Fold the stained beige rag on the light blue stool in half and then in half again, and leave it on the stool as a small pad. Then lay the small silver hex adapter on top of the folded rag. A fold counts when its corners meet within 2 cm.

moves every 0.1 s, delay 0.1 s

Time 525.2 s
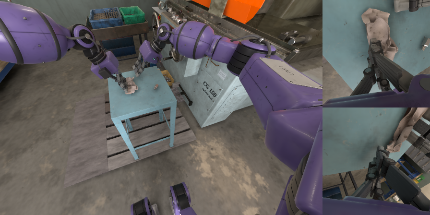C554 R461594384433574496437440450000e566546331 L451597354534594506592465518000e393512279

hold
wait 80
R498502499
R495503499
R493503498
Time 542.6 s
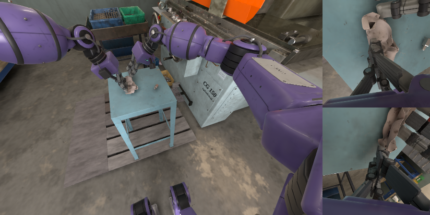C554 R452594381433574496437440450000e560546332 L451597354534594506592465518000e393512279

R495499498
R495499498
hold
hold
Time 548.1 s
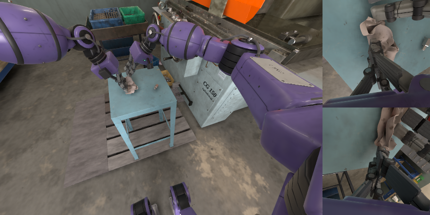C554 R450593380433574496437440450000e559546332 L451597354534594506592465518000e393512279

R499502496
R500503498
R500503500
R500503500
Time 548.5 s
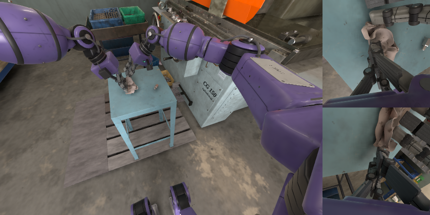C554 R449594379433574496437440450000e560546332 L451597354534594506592465518000e393512279

hold
R500501500
R500501500
hold
hold
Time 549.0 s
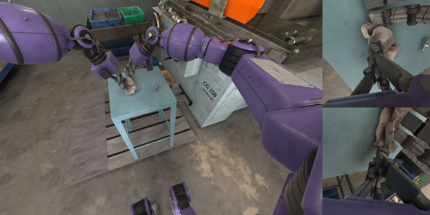C554 R450595379433574496437440450000e560547332 L451597354534594506592465518000e393512279

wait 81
R499498499
R499495499
R500496497e502493501
R500499495e502495501
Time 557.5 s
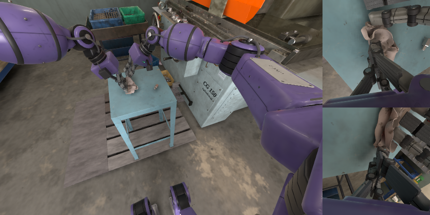C554 R449594378433574496437440450000e560545332 L451597354534594506592465518000e393512279

R500502496
R500504499
hold
R500502500
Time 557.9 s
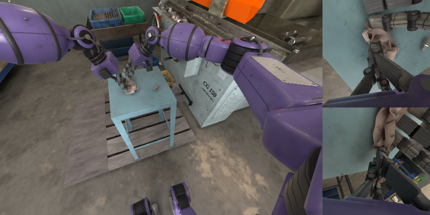C554 R449595377433574496437440450000e561545332 L451597354534594506592465518000e393512279

R500502499
hold
hold
R500501500
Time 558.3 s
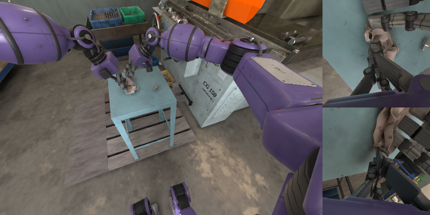C554 R449595377433574496437440450000e561546332 L451597354534594506592465518000e393512279

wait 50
R500502500
hold
R500503500
L501500499
L501500497
L500500496
Re500500500 L500501496e499495498
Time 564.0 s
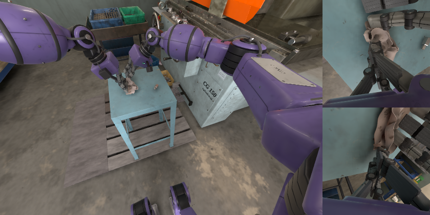C554 R449595377433574496437440451000e561546332 L451596353534594506592465518000e392511278

L500501496
L501500495
hold
hold
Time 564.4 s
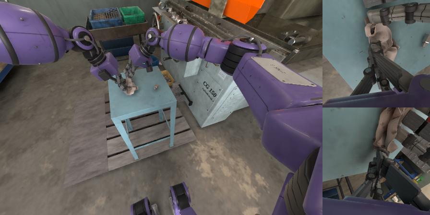C554 R449595377433574496437440451000e561546332 L451596351534594506592465518000e392510278

hold
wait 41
L500501499
L501502497
L501501496
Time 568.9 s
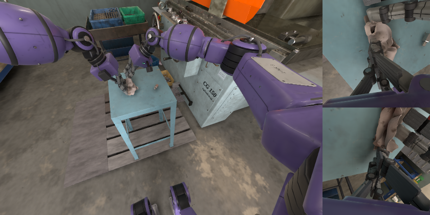C554 R449595377433574496437440451000e561546332 L451597351534594506592465518000e392510277

L501501496
L501501496
L501501497
L501502498
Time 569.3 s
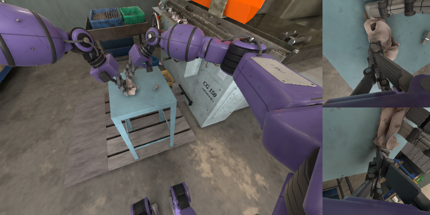C554 R449595377433574496437440451000e561546332 L452597349534594507592465518000e391509277

hold
hold
hold
hold
hold
hold
hold
hold
hold
hold
hold
hold
L500502500
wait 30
R500501501501500499500
R500499501
R503498502 L500502499
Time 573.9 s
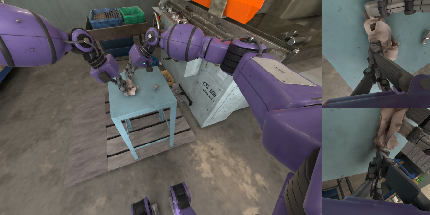C554 R449595377433574496437440450000e561545332 L452597349534594507592465518000e391509277

R505497503
R506497503
R506498503
R508499505
